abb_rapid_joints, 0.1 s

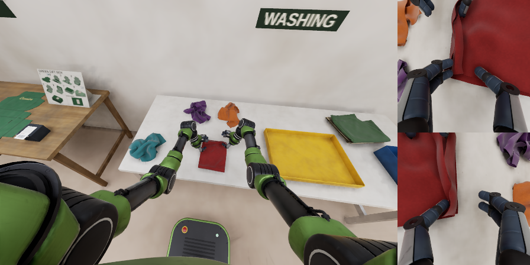R joints -2 37 46 21 -96 -14, 705 -92 38, 42 47 -78, 88 0 48, 54, tips 0 -36 145, 12 35 147, -12 35 147. L joints -8 27 62 24 -100 -6, 653 39 32, 42 -47 -78, -88 0 -47, 40, tips 0 29 145, 12 -28 147, -12 -28 146. Torso joints 642. Base. Head 8 52. Camera 109 10 861, 61 9 -79, 14 -99 0
T_ROB_R: MoveAbsJ [-2.4,36.9,46.0,21.5,-96.3,-13.9], vmax, fine, tool0;
T_ROB_R: g_MoveTo 54.5;
T_ROB_R: Set_thumb [0.0,-36.4,145.2];
T_ROB_R: Set_index [11.5,35.2,146.7];
T_ROB_R: Set_middle [-11.5,35.2,146.6];
T_ROB_L: MoveAbsJ [-8.0,26.8,61.7,23.7,-99.7,-6.2], vmax, fine, tool0;
T_ROB_L: g_MoveTo 39.5;
T_ROB_L: Set_thumb [0.0,29.1,145.3];
T_ROB_L: Set_index [11.5,-27.5,146.8];
T_ROB_L: Set_middle [-11.5,-27.6,146.4];
Set_torso [642.4];
Set_base [0.0,0.0,0.0];
Set_head [8.0,52.0];

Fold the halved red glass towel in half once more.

T_ROB_R: MoveAbsJ [-2.4,37.8,44.3,21.5,-94.6,-14.6], vmax, fine, tool0;
T_ROB_R: g_MoveTo 48.8;
T_ROB_R: Set_thumb [0.0,-33.7,145.2];
T_ROB_R: Set_index [11.5,32.4,146.7];
T_ROB_R: Set_middle [-11.5,32.4,146.6];
T_ROB_L: MoveAbsJ [-8.1,26.8,61.5,23.6,-99.5,-6.3], vmax, fine, tool0;
T_ROB_L: g_MoveTo 43.3;
T_ROB_L: Set_thumb [0.0,33.1,146.2];
T_ROB_L: Set_index [11.5,-27.6,146.8];
T_ROB_L: Set_middle [-11.5,-28.0,146.4];
Set_base [0.1,0.0,0.0];
